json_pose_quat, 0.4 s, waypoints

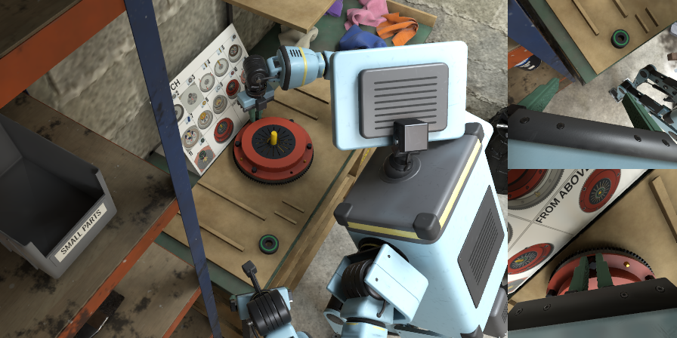R 643 -136 71, 0 0 -100, -45 -89 0, 14. L 289 398 155, 33 -35 -88, -72 -70 0, 110. Base. Camera 89 724 1237, 31 -48 -82, -84 -55 0
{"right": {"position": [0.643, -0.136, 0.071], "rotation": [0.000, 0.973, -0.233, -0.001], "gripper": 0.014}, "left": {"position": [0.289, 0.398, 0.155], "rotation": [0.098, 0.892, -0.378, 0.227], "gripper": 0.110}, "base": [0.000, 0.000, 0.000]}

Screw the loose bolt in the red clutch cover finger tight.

{"right": {"position": [0.641, -0.138, 0.071], "rotation": [0.000, 0.876, -0.482, -0.001], "gripper": 0.000}, "left": {"position": [0.289, 0.398, 0.154]}}
